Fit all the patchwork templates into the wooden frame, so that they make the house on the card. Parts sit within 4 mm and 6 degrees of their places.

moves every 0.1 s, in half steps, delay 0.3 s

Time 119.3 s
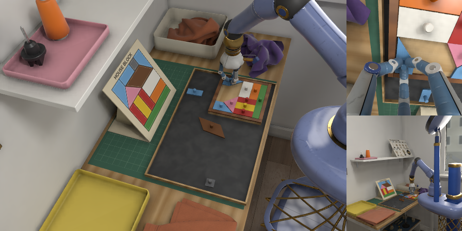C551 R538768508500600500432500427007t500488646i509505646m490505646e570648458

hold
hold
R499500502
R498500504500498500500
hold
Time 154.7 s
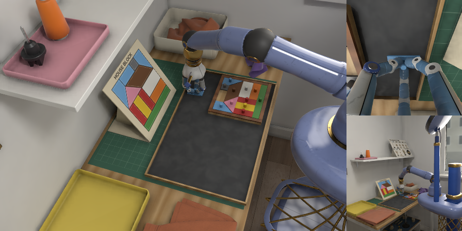C551 R502771499500600499433501574007t500488646i509505646m490506646e548671443

R500492500
R500482500
R500472500e501488487
R500466500e502486490
R501462498
R503460499500498500500
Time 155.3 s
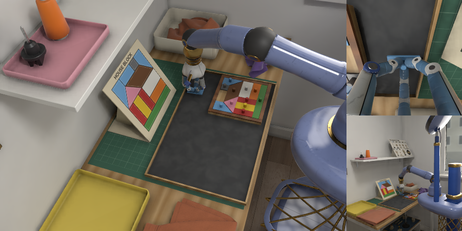C551 R502767499500600499433500574007t500488646i509505646m490506646e548669442

R505468498500492500500
R505476498500488500500
R508488497500486500500
R510496496500484500500
R513500495501482498500
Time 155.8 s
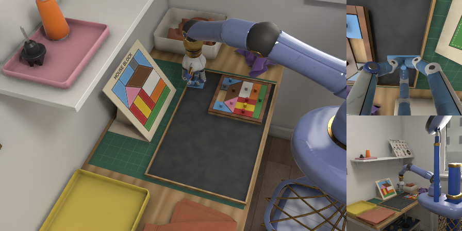C551 R503758498500600499429500570007t500488646i509505646m490506646e550664441

R513500495501478498500m515490489
R514498493500474500500
R518498494498474499500
R519498495498472499500
R518500494500470500500
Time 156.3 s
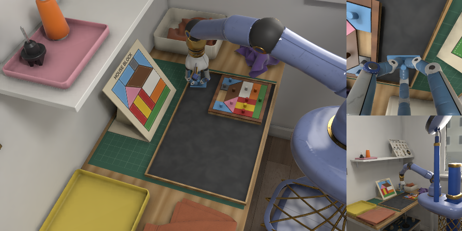C551 R506758497500600500416500555007t500488646i509505646m489506646e552659440

R520500493500468500500
R520498493500468500500
R521500492500468500500
R521500492500466500500
R521498492499466497500e508486497
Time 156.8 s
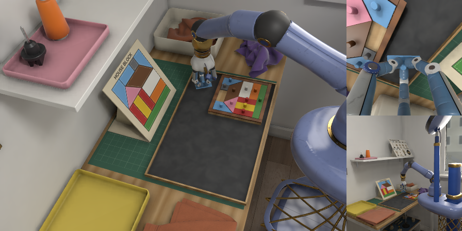C551 R511758496500600500404500529007t500488646i509505646m489506646e555654440

R520498493499466497500e510484496
R521500492500466500500e513482501
R522500494500466500500e514482502
R522498494500466500500e514484504
R520498493500468500500
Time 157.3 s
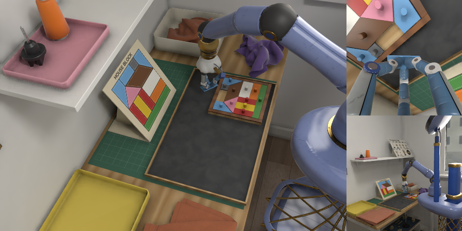C551 R517758494500600500400500496007t500488646i509505646m489506646e558649440

R521500492498470499500
R520500493500470500500
R518500493500470500500
R518500494501472498500
R515498496498476499500
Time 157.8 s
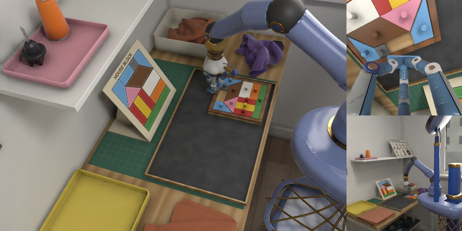C551 R522758492500600500406500466007t500488646i509505646m489506646e562644441

R513498495500478500500
R513498495500480500500
R510498496500484500500
R510504498500488500500
R506510496500490500500
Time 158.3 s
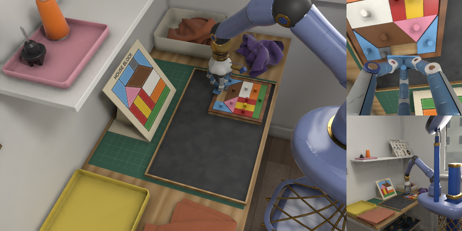C551 R526757491500600500416500445007t500488646i509505646m489506646e565641442

R503518497500492500500
R503524499
R503526499
R500526500
R500520500
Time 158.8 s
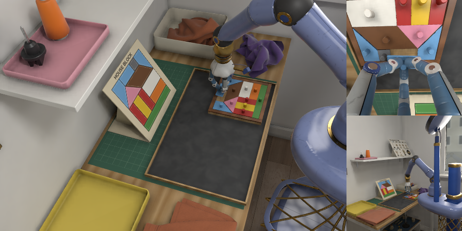C551 R528761490500600500421500438007t500488646i509505646m489506646e565642444

R498512499
R499506497
Ri485492491m515490491
hold
hold
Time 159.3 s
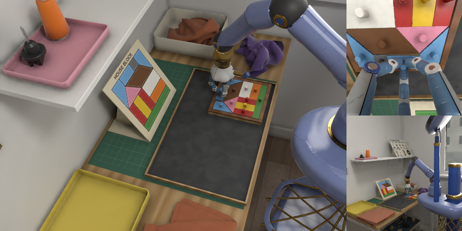C551 R528766490500600500421500438007t500488646i509505646m489506646e564645445

R499500502500494500500
R499502502500488500500
hold
hold
hold
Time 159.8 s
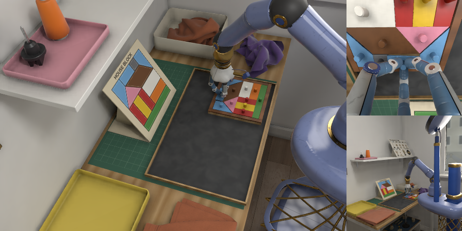C551 R527766490500600500424500435007t500488646i508505646m489506646e564645446

R500500500500498500500
R500502500
R500504500
R500504500
R500504500
R500506500
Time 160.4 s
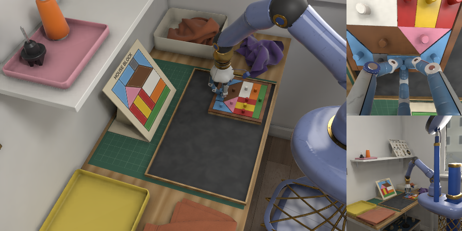C551 R527767490500600500425500433007t500488646i508505646m489506646e564645446

R500504500
hold
hold
Rt500506497i493496496m508495495
Rt500501500i499500500m501500500
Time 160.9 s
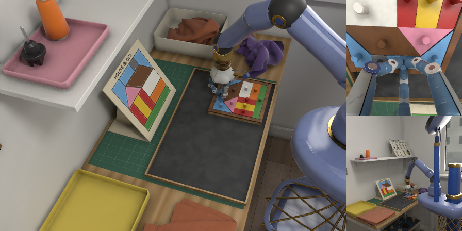C551 R527768490500600500425500434009t500487646i509505647m488506647e564646446

Rt500499500i501500500m499500500
Rt500498500i501501500m499501500
Rt500498499i502501499m498501499
Rt500498500i502501500m498501500
Rt500497500i503502500m497502500
Rt500499500m498501500
Rm498501500
Rt500501500i502501500
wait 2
R500488500t500494500i507504500m496503500
R501474498t500488501i512507501m491506501
R501464498t500483501i515509501m486508501
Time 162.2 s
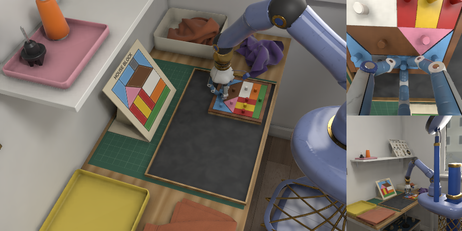C551 R527768490500600500425500434017t500484646i513507646m484508646e564646446

R502460501t500482500i516510500m484509500e507480483
R504460500t500482500i516510500m483510500
R509460499t500482500i517510500m483510500
R517460496t500485500i514508500m486508500
R523458492
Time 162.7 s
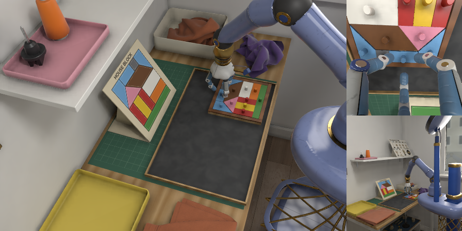C551 R528760490500600500425500433054t500464647i530518647m470517647e566640443

R528458490
R533460490498502499500
R535462489
R537464490501502498500
R541466489
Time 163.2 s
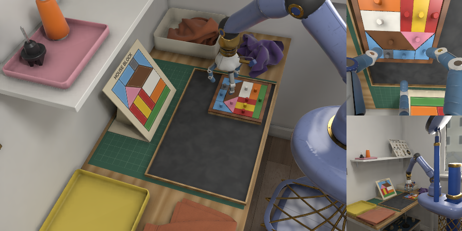C551 R533749488500600500425500434090t500447647i546527647m454526647e574632439

R542468488
R541470489498502499500
R539472490
R537476490
R534480491500502500500
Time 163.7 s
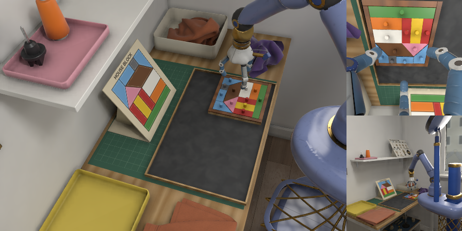C551 R544739485500600500424500435091t500447647i546527647m454526647e584623434

R527484492
R523488492
R518494494
R512496498
hold
